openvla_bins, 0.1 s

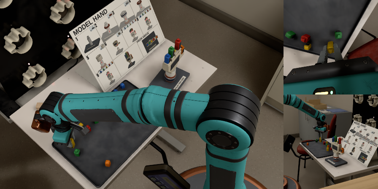R -265 173 1167, 1 58 81, -16 80 -57, 20. Camera 1089, -1 -58 -81

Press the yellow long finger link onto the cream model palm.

128 128 127 128 128 128 26
